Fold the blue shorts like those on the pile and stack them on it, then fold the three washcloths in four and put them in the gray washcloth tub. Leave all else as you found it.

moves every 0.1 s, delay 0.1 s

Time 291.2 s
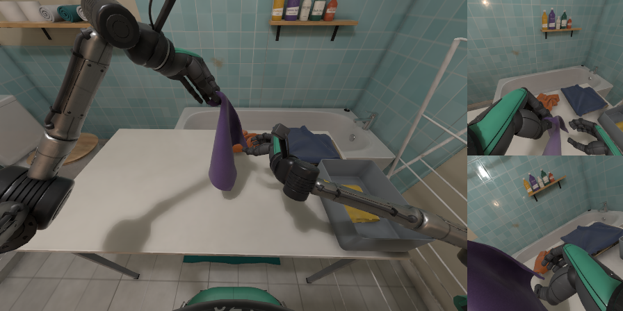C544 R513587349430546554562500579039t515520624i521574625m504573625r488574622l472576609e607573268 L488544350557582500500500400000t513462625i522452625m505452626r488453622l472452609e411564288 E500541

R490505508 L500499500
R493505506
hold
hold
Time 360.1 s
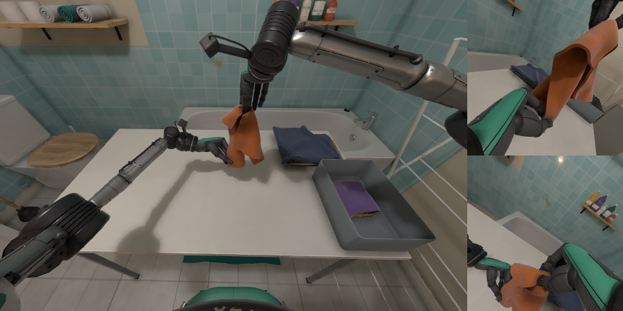C544 R508559357491599509500491600000t515538624i521552626m504549626r488547622l473549609e591528295 L497606352569544443436501423000t516461625i522447626m508449625r488453622l472451610e421581283 E500541

hold
hold
hold
hold
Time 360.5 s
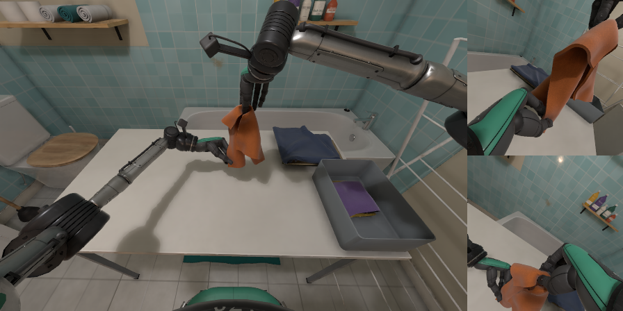C544 R508559357491599509500491600000t515538624i521552626m504549626r488547622l473549609e591528295 L497606352569544443436501423000t516461625i522447626m508449625r488453622l472451610e421581283 E500541

R502500500500500502500 L493496499500498501500
R504501499499500504500 L485492499500496502500e481497493
R507502498499501506500 L478487498501494502500e472496488
R508502498499501507500 L473483497502492503500
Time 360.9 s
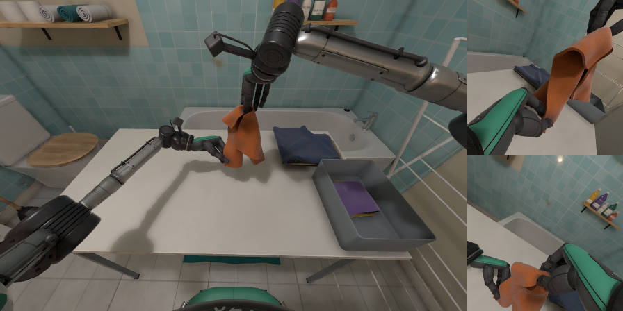C544 R509559357487599508501492600000t515538624i521552626m504549626r488547622l473549609e592529294 L493603352571545446439500421000t516461625i522447626m508449625r488453622l472451610e417580281 E500541

R509504498499500508500 L473481497502491503500
R509504498499500508500 L476478497502491503500
R510505498499501508500 L481478497501491503500
R510506498499501508500 L486477498501490504500
